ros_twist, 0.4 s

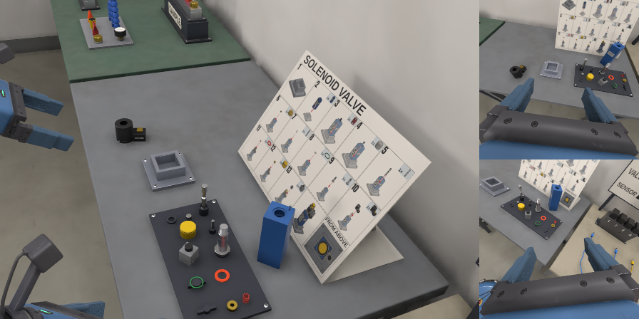R 479 -121 217, 74 27 -61, 58 -71 39, 94. L 453 307 220, 81 8 -58, 4 -100 -8, 94. Base. Camera 459 -428 709, 34 70 -63, 92 -39 7

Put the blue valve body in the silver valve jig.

right_twist: {linear: {x: 0.000, y: -0.001, z: -0.001}, angular: {x: 0.00, y: 0.00, z: 0.00}}
right_gripper: {position: 0.094}
left_twist: {linear: {x: 0.000, y: -0.001, z: 0.000}, angular: {x: 0.00, y: 0.00, z: 0.00}}
left_gripper: {position: 0.094}
cmd_vel: {linear: {x: 0.104, y: 0.165}, angular: {z: 0.038}}
